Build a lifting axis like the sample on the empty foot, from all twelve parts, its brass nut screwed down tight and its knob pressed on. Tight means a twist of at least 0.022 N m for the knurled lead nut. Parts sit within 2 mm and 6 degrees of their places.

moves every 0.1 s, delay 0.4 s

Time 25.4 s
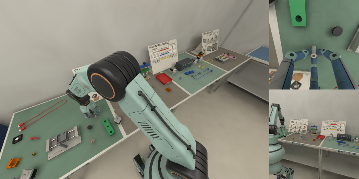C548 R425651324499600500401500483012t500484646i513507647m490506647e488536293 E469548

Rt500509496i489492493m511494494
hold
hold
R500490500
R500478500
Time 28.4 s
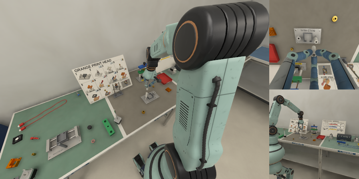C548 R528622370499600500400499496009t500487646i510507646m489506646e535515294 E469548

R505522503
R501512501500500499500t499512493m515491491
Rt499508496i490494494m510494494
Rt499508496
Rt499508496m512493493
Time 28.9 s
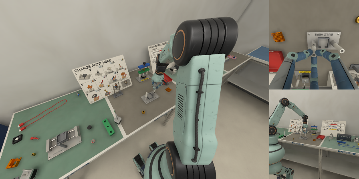C548 R544637377499600500400499498009t500487646i509507646m489507646e540522306 E469548

Rt499509496
hold
hold
hold
R500501499500500501500
R500503498499500501500t499507497i492496496m509495496
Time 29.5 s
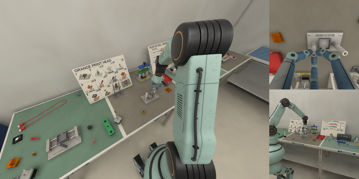C548 R544639377500600500400500498009t500487646i510507646m489507646e540523308 E469548

R500503499499500501500t500502499i497499499m503498499
Rt500499500i501501500m499501500
Rt500497500i503501500m497501500
Rt500495500i504502500m496502500
Rt500490500i510505500m492504500
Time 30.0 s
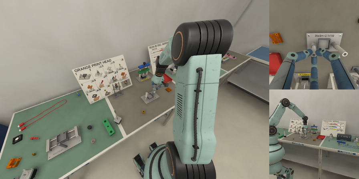C548 R544640377499600499400499498010t500486646i510507646m489507646e540523309 E469548

Rt500493500i508504500m494504500
Ri506502500
Ri502500500
R500499500
R500492499
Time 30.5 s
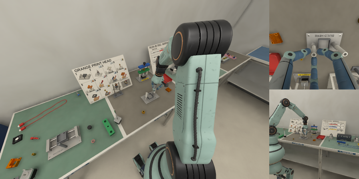C548 R544640377498600499400498498027t500477647i518511647m482510647e540523309 E469548

R498483499
R494478498502498499500
R489476499505496497500
R479473507513492497500
R470470516521489498500
R464469522525488499500
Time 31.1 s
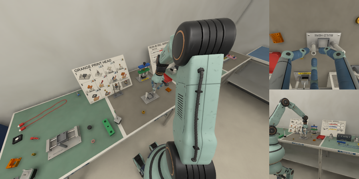C548 R543637376498600499400498498030t500476646i520512647m480512647e540522307 E469548

R459469525526488501500
R453467523527488503500
R449465518526488505500
R445463509523488506500
R441465499519487507500
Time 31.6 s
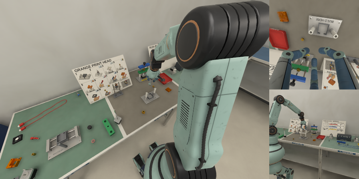C548 R531622383501596527402505483030t500476646i520512647m480512647e536514293 E469548

R441473484511487506500
R444484470503487503500
R449496457495487500500
R456507446488487497500
R466514438482488494500
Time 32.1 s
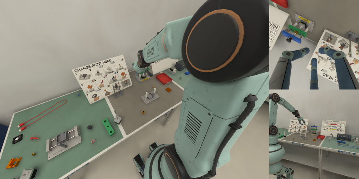C548 R502602391483575564407509464030t500476646i520512647m480512647e534510280 E469548

R476516435479488492500
R484515431478488489500
R490512430477489486500
R495509431478489484500
R498506434480488483500
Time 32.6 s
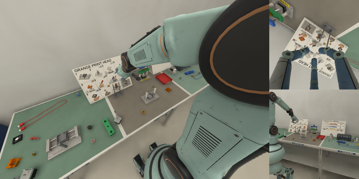C548 R478601367472582549417505444030t500476646i520512647m480512647e536508271 E469548

R496504443484488485500
R493505454488489488500
R492510471493492493500
R493513486
R497509495498498499500
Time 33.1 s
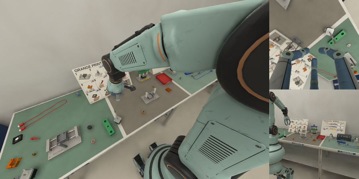C548 R473607326492599508433501426030t500476646i520512647m480512647e537507268 E469548

hold
hold
R500500500
hold
hold
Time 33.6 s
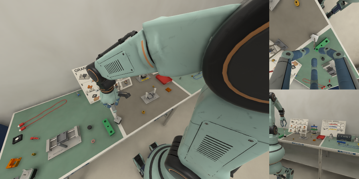C548 R470611315500600500441500419030t500476646i520512647m480512647e533508270 E469548

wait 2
R500500500500510500500
R500501500500521500500
R500501499500530500500
R500500499500535500500
R500500500500536500500
R500501500500536500500
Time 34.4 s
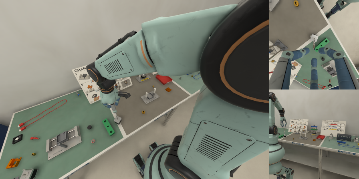C548 R470611315500600500437500423030t500476646i520512647m480512647e533508271 E469548

R500501500500530500500
R500500500500522501500
R500500500500511501500
R500500500500503500500
hold
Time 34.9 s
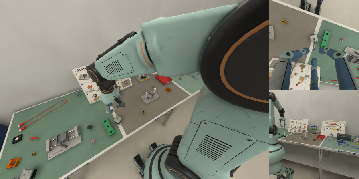C548 R470611315500600500403500475030t500476646i520512647m480512647e533508271 E469548

hold
R500500500500500500500
hold
hold
R500509500
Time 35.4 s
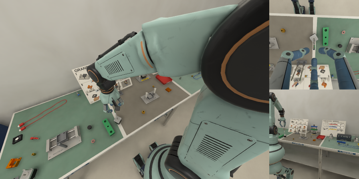C548 R470612315500600500400500495030t500476646i520512647m480512647e533508271 E469548

R500520501
R500530501
R500535501
R500536501
R500535500t500505500i495497500m504497500
R500528500
R500520500t500505500m504497500
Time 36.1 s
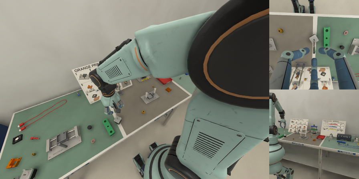C548 R470619315500600500400500495030t500476646i520512647m480512647e530509273 E469548

R500511500t500505500i495497500m505497500
Rt500505500i495497500m505497500
Rt500505500i495497500m505497500
Rt500505500i495497500m505497500
Rt500505500i495497500m505497500
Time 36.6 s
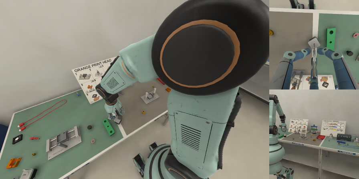C548 R470636315500600500400500495021t500481646i516509647m484509647e522512279 E469548

Rt500505500i499499499m505497499
Rt500499500m505497500
Rt500502498i495497497m503498498
R500500500500500499500t500507497i489494495m507496496
Rt500511495i485492492m510494492
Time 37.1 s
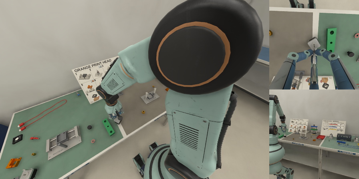C548 R470637315500600500400500495007t500488647i510506648m490505647e521513280 E469548

Rm511494493
R500498500i487492492
R501489500
R501477500i487491492m511494493
R501462501i488491492
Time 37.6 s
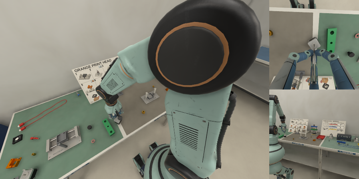C548 R470637315501600500400501495003t500490647i509506647m493504646e521513280 E469548

R502450502500499500500t500510494i486490491m512494492
R507444506500497500500t500512493i485489490m514493491
R514443512500494499500t500513493i483488489m515492490
R524451520500489499500
R533462528500485499500
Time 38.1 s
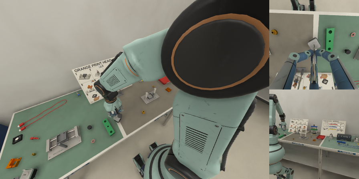C548 R470627316500600500400500495002t500490647i509506647m493504646e526510276 E469548

R540476535500482499500
R544489539500480499500
R545497541500479499500
R547499542501479499500
R547500541501479499500
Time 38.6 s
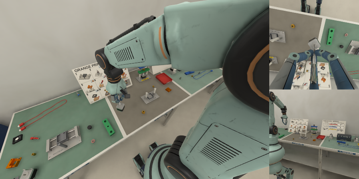C548 R480601324500600500402500479002t500490646i508505647m494503646e538507267 E469548

R547500541501479499500
R547500541501479499500
R547501541501479499500
R543505537501481498500
R537513532501484498500
